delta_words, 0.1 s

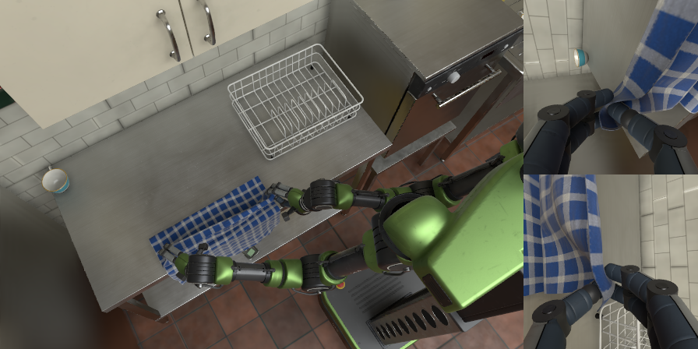R -1 1310 519, -76 47 45, -31 -87 38, 0, tips 0 -6 145, 12 2 147, -12 2 147. L -331 1313 321, -73 47 50, 33 88 -34, 0, tips 0 5 145, 12 -6 148, -12 -5 147. Camera 2360, -2 91 41, 100 3 0

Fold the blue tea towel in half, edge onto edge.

R left 23 up 51 away 37 tipnear 1 ccw 1 tipright 1t500520489i500483490m500482491 L left 22 up 50 away 37 tipnear 1 ccw 1 tipright 1t500477487i500519490m500518491
